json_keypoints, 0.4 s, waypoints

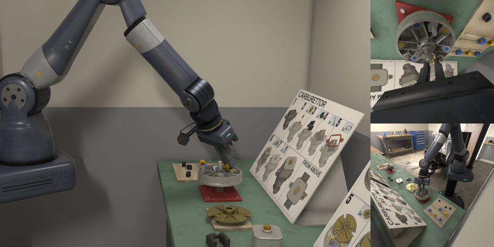R 514 -299 910, 53 0 -85, 1 100 0, 14. Camera -357 -1246 1276, 59 78 -20, 80 -60 2
{"arm": {"points": [450.6, -299.0, 1012.1, 513.5, -316.0, 909.9, 513.8, -282.0, 910.1]}}

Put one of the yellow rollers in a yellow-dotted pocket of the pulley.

{"arm": {"points": [450.9, -298.6, 1001.6, 513.9, -323.8, 899.6, 514.2, -274.8, 899.5]}}
